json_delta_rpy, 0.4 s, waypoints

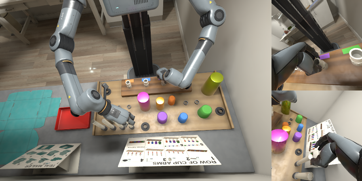R 653 -107 260, 0 1 -100, 49 87 1, 40, tips 17 19 123, 26 75 125, 6 75 125, -13 40 67. L 383 133 111, 1 -2 -100, 95 32 1, 21, tips 17 -26 123, 25 -65 125, 6 -63 124, -13 -42 57. Base. Camera 848 23 948, -44 -9 -89, 8 99 -14

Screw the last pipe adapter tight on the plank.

{"right": {"position": {"x": -0.3, "y": 0.4, "z": 0.3}, "thumb": {"thumb_x": 0.1, "thumb_y": -0.3, "thumb_z": 0.0}, "index": {"index_x": 0.0, "index_y": -0.5, "index_z": 0.2}, "middle": {"middle_x": 0.0, "middle_y": -0.3, "middle_z": -0.5}, "ring": {"ring_x": 0.0, "ring_y": 0.0, "ring_z": 0.7}}, "left": {"position": {"x": -1.3, "y": 0.7, "z": -0.7}, "rotation": {"roll": 1.0, "pitch": 0.2, "yaw": -50.7}, "grip": 0.07, "thumb": {"thumb_x": 1.6, "thumb_y": -15.6, "thumb_z": -4.4}, "index": {"index_x": -0.9, "index_y": 8.7, "index_z": -2.4}, "middle": {"middle_x": 0.0, "middle_y": 5.8, "middle_z": -2.5}, "ring": {"ring_x": 0.1, "ring_y": 0.1, "ring_z": 0.0}}}
